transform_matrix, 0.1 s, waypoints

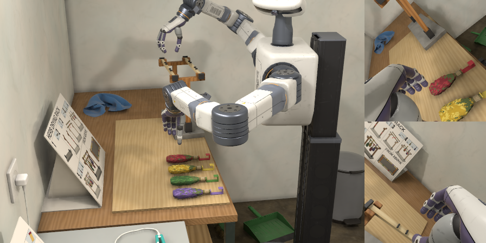R 464 -285 371, 3 3 -100, 94 34 4, 37, tips 16 21 124, 21 73 126, 4 73 125, -13 73 122, -28 75 109. L 418 123 151, 0 0 -100, -15 99 0, 64, tips 15 -7 124, 21 -86 125, 4 -86 125, -12 -87 122, -28 -90 109. Base. Camera 336 1701 827, 4 -93 -37, -100 -4 -2
right matrix: -0.337 0.941 0.031 0.464 0.941 0.336 0.035 -0.285 0.022 0.041 -0.999 0.371; gripper: 0.037; thumb: 0.016 0.021 0.124; index: 0.021 0.073 0.126; middle: 0.004 0.073 0.125; ring: -0.013 0.073 0.122; little: -0.028 0.075 0.109
left matrix: -0.989 -0.149 0.002 0.418 -0.149 0.989 0.002 0.123 -0.002 0.002 -1.000 0.151; gripper: 0.064; thumb: 0.015 -0.007 0.124; index: 0.021 -0.086 0.125; middle: 0.004 -0.086 0.125; ring: -0.012 -0.087 0.122; little: -0.028 -0.090 0.109
base: 0.000 0.000 0.000

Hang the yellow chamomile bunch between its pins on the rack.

right matrix: -0.337 0.941 0.030 0.464 0.941 0.336 0.034 -0.285 0.022 0.040 -0.999 0.331; gripper: 0.038; thumb: 0.015 0.020 0.124; ring: -0.013 0.074 0.122; little: -0.028 0.076 0.109
left matrix: -0.989 -0.151 0.002 0.418 -0.151 0.989 0.004 0.123 -0.002 0.004 -1.000 0.111; gripper: 0.065; index: 0.021 -0.087 0.125; middle: 0.004 -0.087 0.125
base: 0.000 0.000 0.001
